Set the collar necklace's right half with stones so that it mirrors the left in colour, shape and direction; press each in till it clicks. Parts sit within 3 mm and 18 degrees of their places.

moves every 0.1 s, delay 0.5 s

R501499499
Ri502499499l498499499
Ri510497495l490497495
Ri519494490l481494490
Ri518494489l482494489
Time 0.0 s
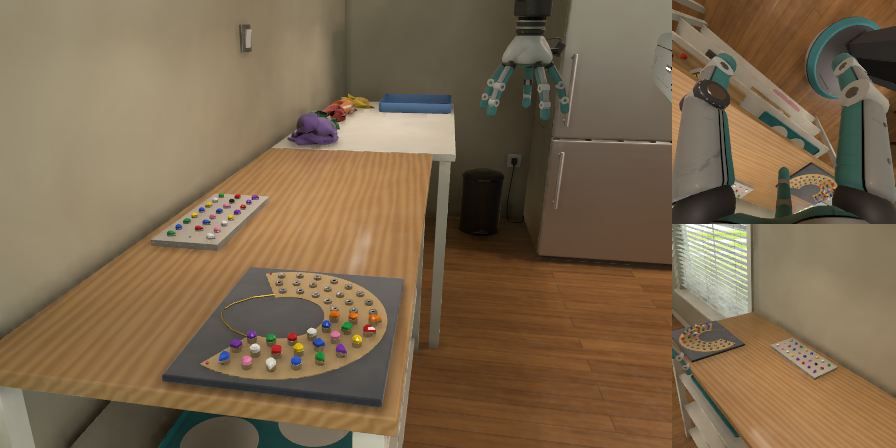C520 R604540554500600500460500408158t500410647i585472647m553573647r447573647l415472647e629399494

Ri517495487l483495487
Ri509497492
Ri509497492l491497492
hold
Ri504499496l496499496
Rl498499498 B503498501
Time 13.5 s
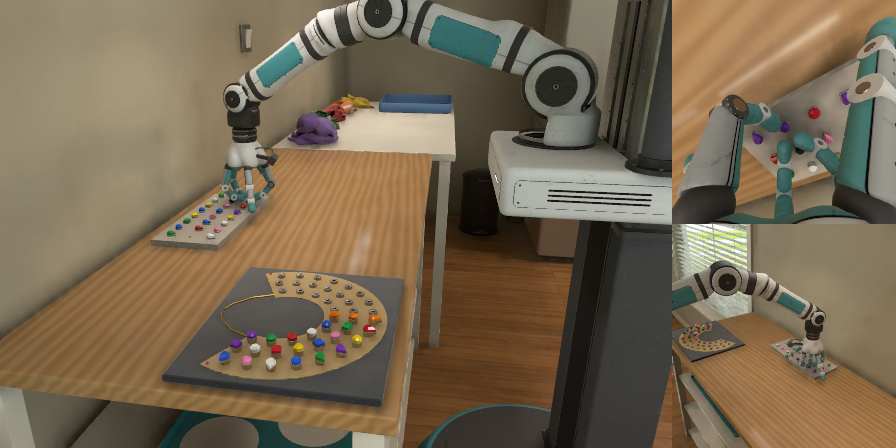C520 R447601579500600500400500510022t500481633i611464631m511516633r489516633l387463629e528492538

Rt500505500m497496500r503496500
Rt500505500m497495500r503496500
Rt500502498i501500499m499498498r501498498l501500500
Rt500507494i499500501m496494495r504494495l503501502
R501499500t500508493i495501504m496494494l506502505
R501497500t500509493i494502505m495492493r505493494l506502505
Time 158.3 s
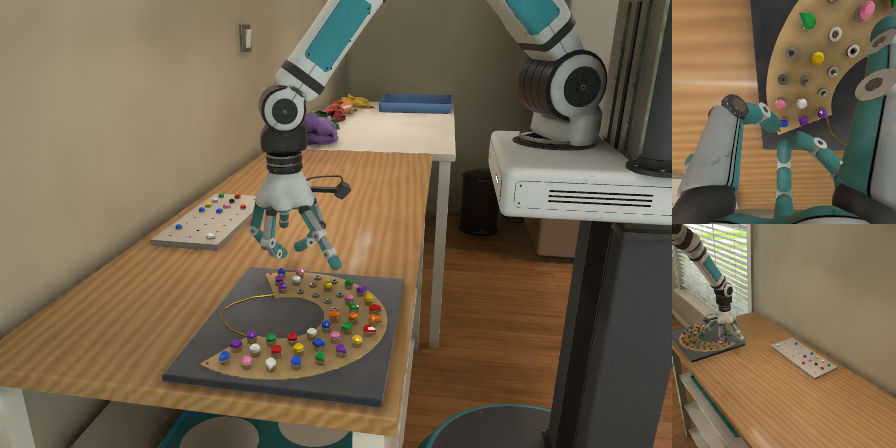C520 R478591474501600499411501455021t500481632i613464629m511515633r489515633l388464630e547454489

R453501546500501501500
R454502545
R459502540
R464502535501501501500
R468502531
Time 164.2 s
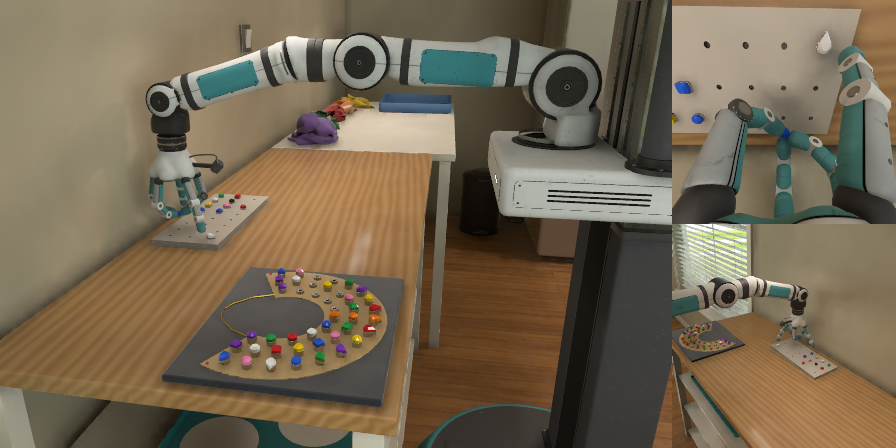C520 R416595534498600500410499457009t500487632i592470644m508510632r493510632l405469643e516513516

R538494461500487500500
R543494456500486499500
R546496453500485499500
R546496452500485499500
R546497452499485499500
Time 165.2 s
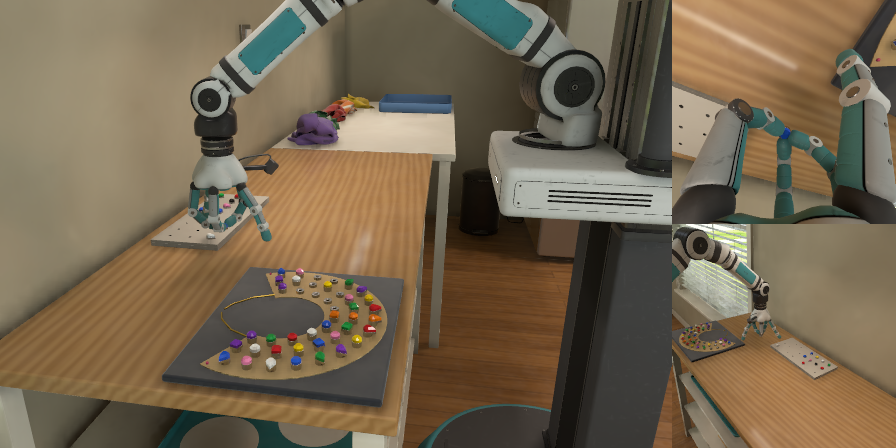C520 R452590495500600500440500420009t500487632i589471645m508510632r493510632l405469643e534466498

R546503453500485499500
R546503453500485499500
R545503454499484500500
R539504459499484500500
R532505467499486499500
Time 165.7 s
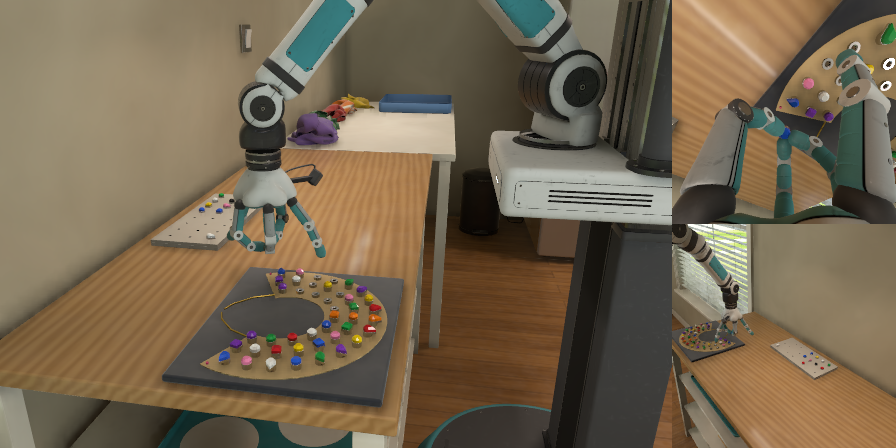C520 R474590471500600500463500407009t500487632i589471645m508510632r493510632l405469643e544456488

R521506479499490499500
R512506489499494500500
R506504496500496500500
R503502498
R502500499
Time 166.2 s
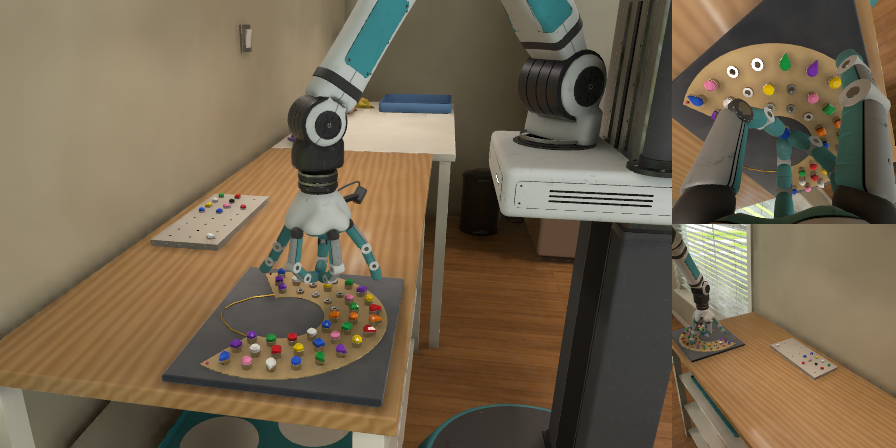C520 R497593446500600500491500400009t500487632i589471645m508510632r493510632l405469643e554451477

R501499500499500500500
Rm495494494
R501499501
hold
hold
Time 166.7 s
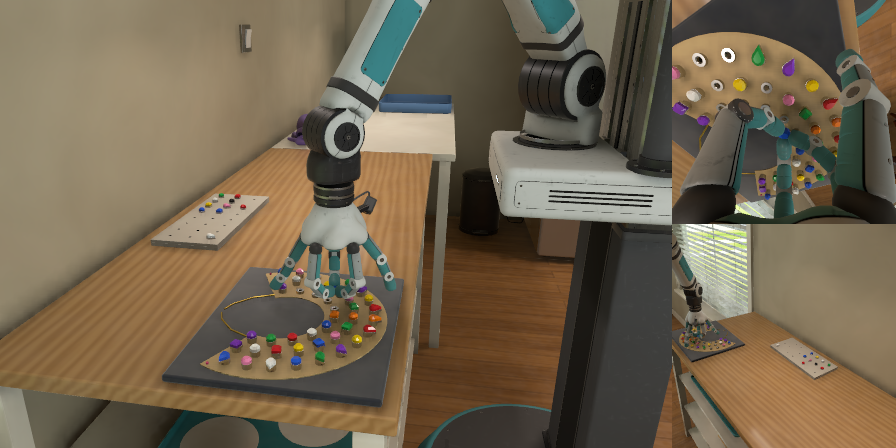C520 R501595441500600500501500400009t500487632i589471645m508510632r493510632l405469643e556452473

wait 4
R500499501
hold
hold
R501500501
R501506501t500506495i499500500m495496496r504496496
R501512500t500505496m496497497r503497497
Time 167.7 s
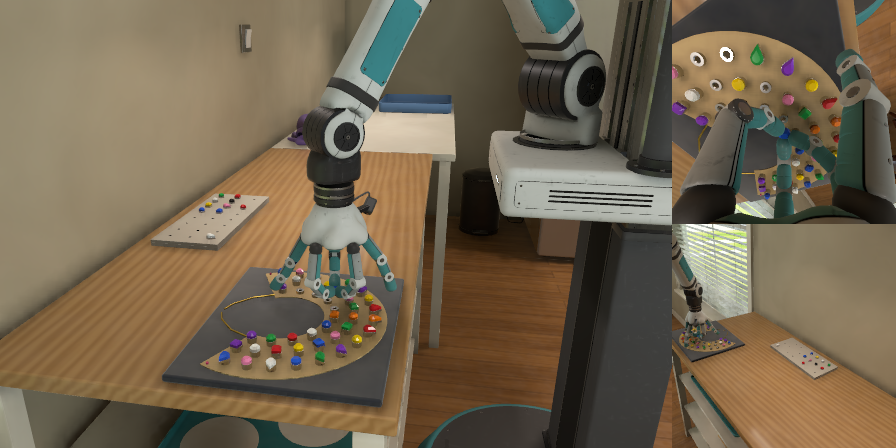C520 R501595441500600500501500400009t500487632i589471645m508510632r493510632l405469643e556452473

R501511500t500503497m497498498r503498498
R501507501t500503498m498498498r502498498
R501505501t500502498i501499499r502499498l495499497
R501504501i503499499m499499499r502499499l494498496
R501504500t500502499i505498498l494498496
R501505501t500501499i506498497l495499496
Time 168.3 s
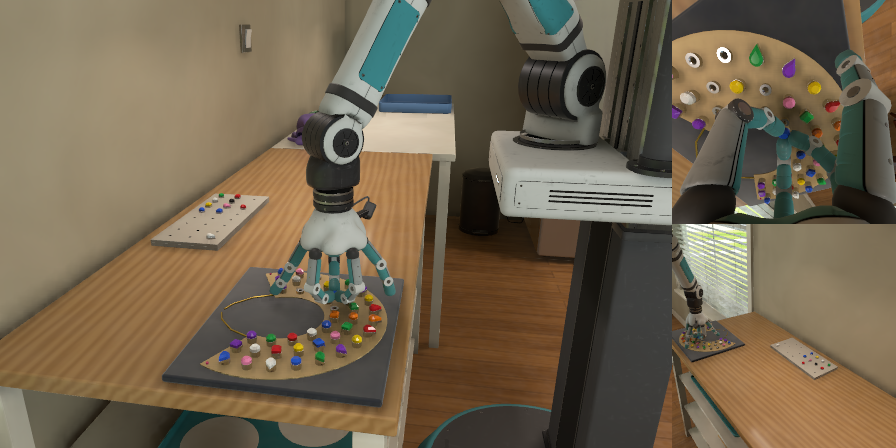C520 R501598441500600500501500400009t500487632i588471645m508510632r493510632l405469643e554453472

R502505501i506498497r501499499l496499497
R502506501i506498497l496499497
Ri507498496
Ri507498496l496499496
R503502502i508498496l496499497
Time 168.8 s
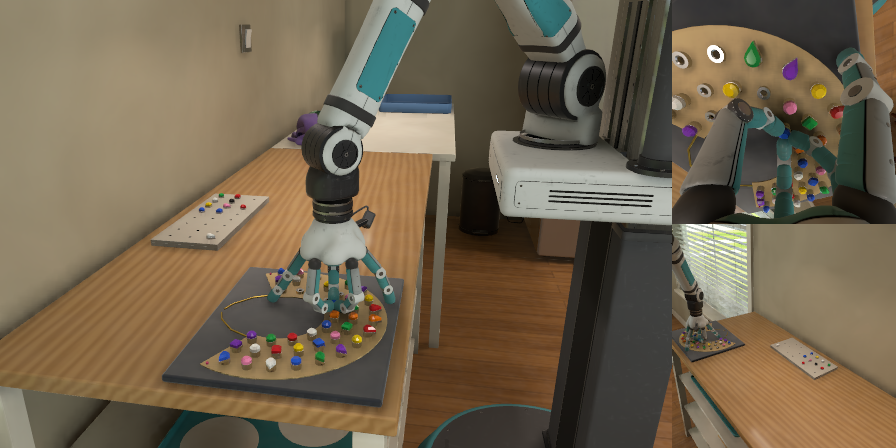C520 R501601441500600500501500400010t500487632i591470644m508511632r493510633l401467640e552455471

R502497502
R502494502i502500498m499500500
R501492501i504499497l497499497
R501490501i503499498m499499499r501498499
R501490501i500500499
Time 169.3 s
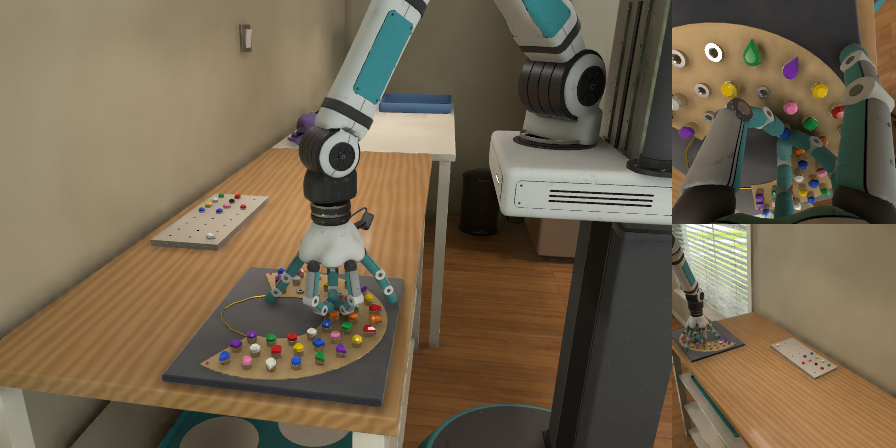C520 R501602441501600500501500400010t500486631i597468641m508510631r493510632l398467639e551456471

R501492501i500500499
Rt500501502i510497491m499498501r501498501l489496491
R501498500t500503502m498497501r503497501
Rt500503501r503497500
Rt500505500m496496500r504495501
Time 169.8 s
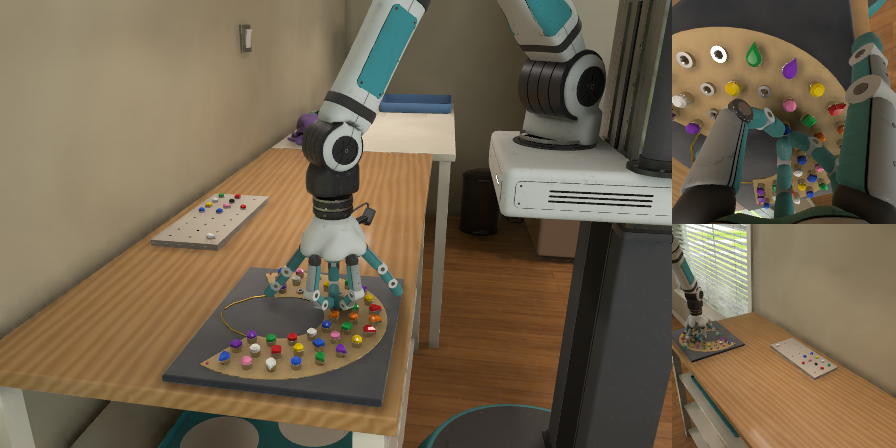C520 R501599441500600500501500400009t500488631i603466637m507510632r493510632l397467638e553454472

Rt500505500m495495501r504495501
R500498502t500498500m499501499r500503498l497499497
R498494507t500493500m502505498r498506497
R495491514500501500500t500490500m504508498r496509498
R490490527500502500500t500491500m504508499r496508499
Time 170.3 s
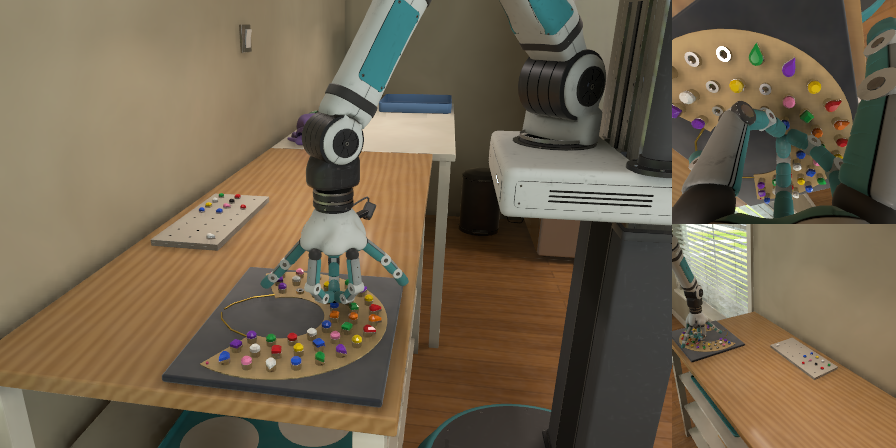C520 R501597441500600500501500400004t500490633i611464630m507508633r494507633l390464632e554453473

R485491540500502500500
R479492553500502500500
R475493561500502500500
R474494564501503500500
R474494564501503500500
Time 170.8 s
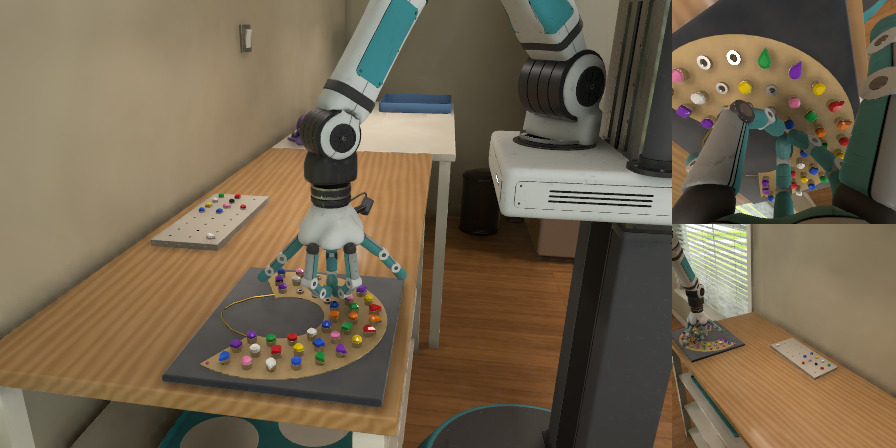C520 R500595444500600500500500400010t500486633i612464629m508510633r492510633l388464630e555452474

R474495564501502501500
R474495564501502501500
R475496564501502500500
R474497565501503500500
R474498565
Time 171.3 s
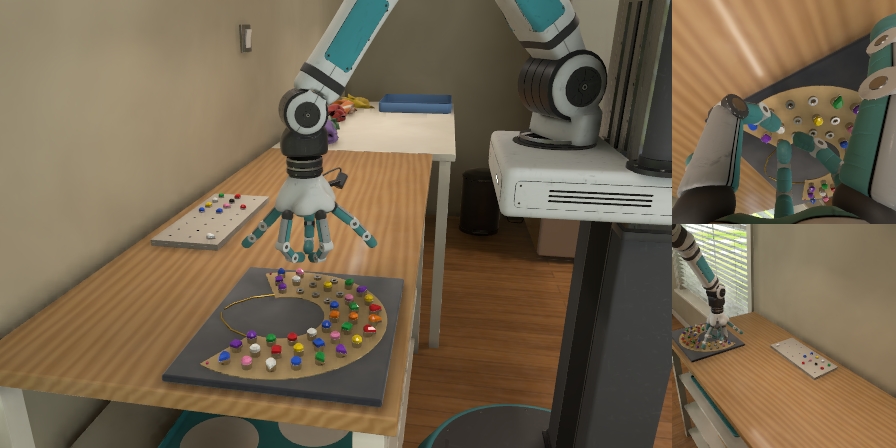C520 R488592472501600499496499400022t500481633i612464629m511515633r489515632l388464630e551451488

R474499564500502501500
R474500564500503501500
R474500564501503500500
R474501564501502500500
R474502564501502501500
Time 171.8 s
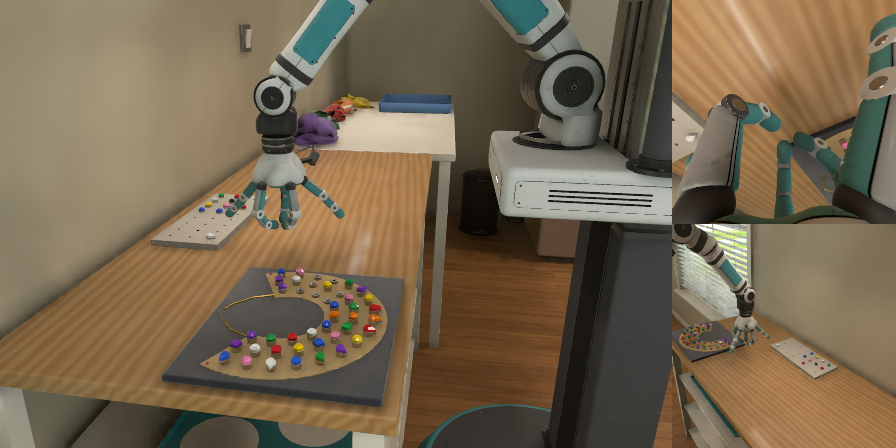C520 R474590507501600499491499400022t500481633i612464629m511516633r489515632l388464630e545454504

R474502564501503501500
R474502563
R475503560500502500500
R477504557500503501500
R481505549
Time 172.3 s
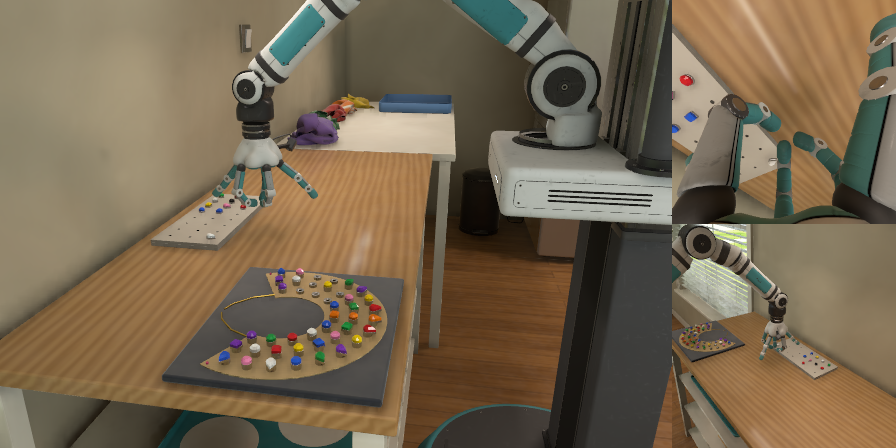C520 R458590545501600499487499401022t500481633i612464629m511516633r489515632l388464630e535469523

R484504539501502501500
R486504531
R491506522501501501500
R495507514
R498504508501501500500
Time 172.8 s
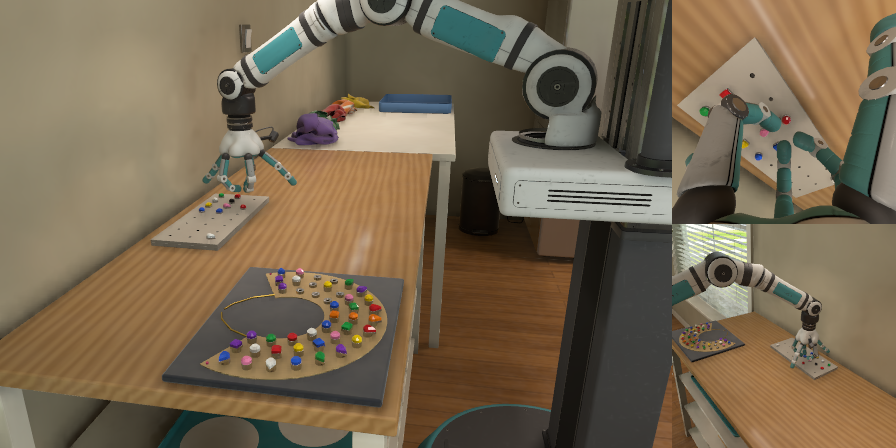C520 R445592575501600499483499402022t500481633i612464629m511516633r489515632l388464630e529487536

R499501503
R500500500
hold
hold
R501499500
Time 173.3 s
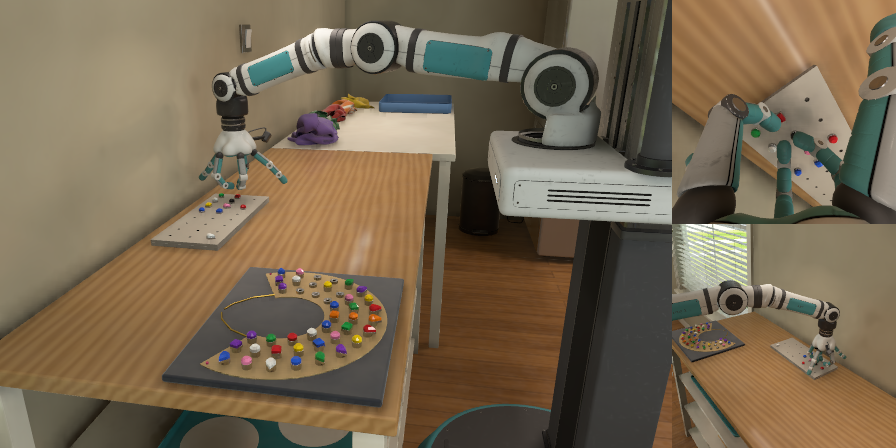C520 R439595591500600499481499402022t500481633i612464629m511516633r489515632l388464630e526509543

hold
hold
hold
hold
hold
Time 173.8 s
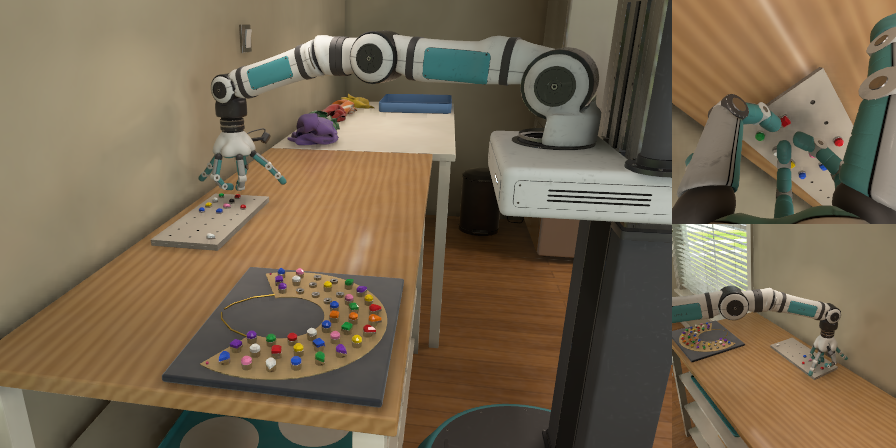C520 R438596592501600500480500402022t500481633i612464629m511516633r489515632l388464630e526513543

R502498498
hold
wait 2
R501506499
R501512498
R501515498
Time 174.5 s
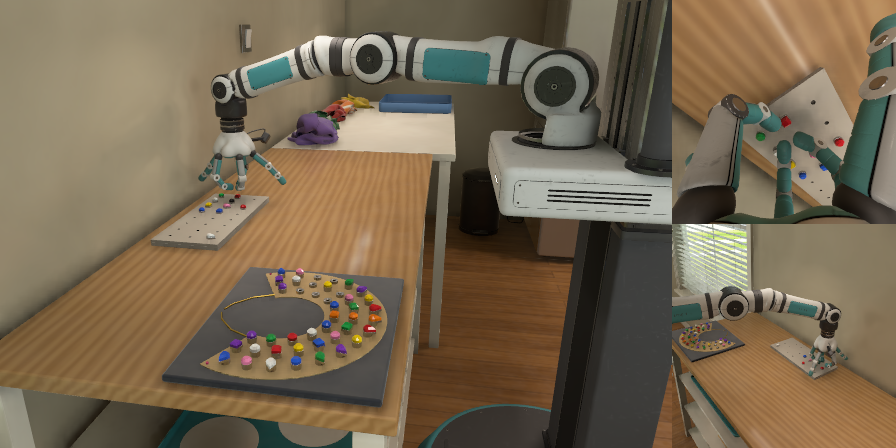C520 R438596591501600500480500402022t500481633i612464629m511516633r489515632l388464630e526512543

R501513499
R502507500
R502501500
hold
Rt500502500m499499500r501499500l499500499
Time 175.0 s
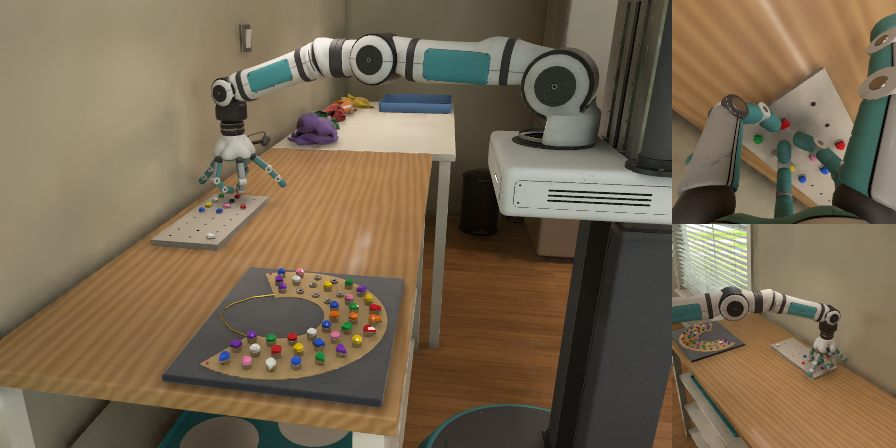C520 R438600591501600500480500402022t500481633i612464629m511516633r489515632l388464630e525515543

Rt500505500m497496500r503496500
Rt500505500
Rt500505500m497496500r503496500
Rt500502499i500500501m499498499r501498499
Rt500507494i498500502m496494495r504495495l501500500
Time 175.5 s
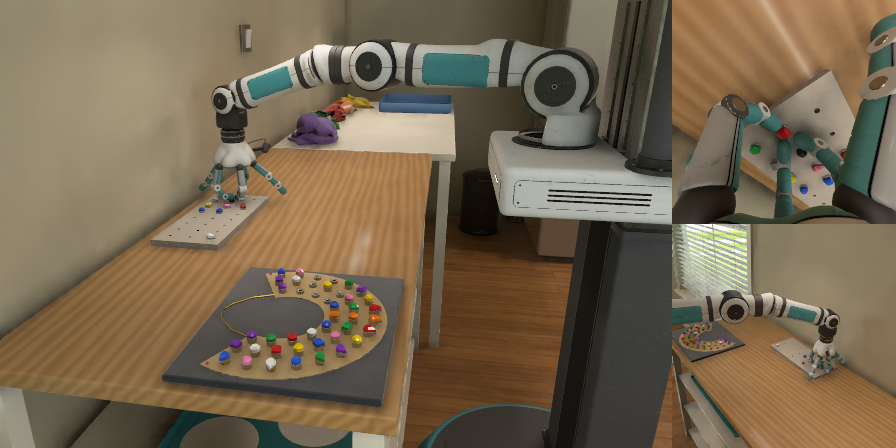C520 R438603591501600500480500402022t500481633i612464629m511515633r489515632l388464630e525516543

Rt500512490i494502505m493491491r506491491l504501503
R501498499t500511491i494502505l506502505
R501496499i494502505r506491493l505501504
R502492499i494502505l503501502
R502489500i494502505
